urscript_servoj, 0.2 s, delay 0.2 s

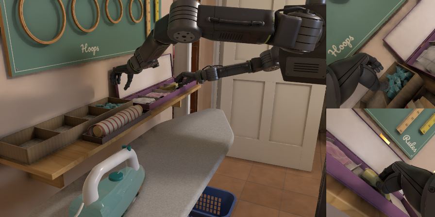R joints 41 46 -56 75 -24 -18 89, 690 -308 1013, 63 4 -77, 77 5 63, 0, tips 14 39 102, 17 51 105, 4 50 105, -11 46 103, -23 48 92. L joints 100 31 -126 77 32 -25 88, 719 167 1105, 37 -6 -93, -91 17 -37, 34, tips 12 -16 104, 17 -62 105, 3 -63 105, -11 -63 102, -23 -65 92. Torso joints 868. Base. Camera -1 1079 1366, 47 -83 -30, -87 -50 0
servoj([0.7208, 0.8074, -0.9859, 1.3105, -0.4258, -0.3224, 1.5564]) # right
rq_move(255) # right
set_thumb([0.014, 0.039, 0.102]) # right
set_index([0.017, 0.051, 0.105]) # right
set_middle([0.004, 0.050, 0.105]) # right
set_ring([-0.011, 0.046, 0.103]) # right
set_little([-0.023, 0.048, 0.092]) # right
servoj([1.7439, 0.5466, -2.1954, 1.3410, 0.5664, -0.4390, 1.5406]) # left
rq_move(147) # left
set_thumb([0.012, -0.016, 0.104]) # left
set_index([0.017, -0.062, 0.105]) # left
set_middle([0.003, -0.063, 0.105]) # left
set_ring([-0.011, -0.063, 0.102]) # left
set_little([-0.023, -0.065, 0.092]) # left
set_torso([0.868])
set_base([0.000, 0.000, 0.0000])

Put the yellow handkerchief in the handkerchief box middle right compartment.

servoj([0.9376, 0.8291, -1.2674, 1.2572, -0.0867, -0.3277, 1.4229]) # right
set_thumb([0.015, 0.050, 0.096]) # right
set_index([0.017, 0.040, 0.101]) # right
set_middle([0.004, 0.046, 0.103]) # right
set_thumb([0.013, -0.016, 0.104]) # left
set_index([0.018, -0.062, 0.105]) # left
set_ring([-0.011, -0.064, 0.102]) # left
set_base([0.000, 0.000, 0.0003])
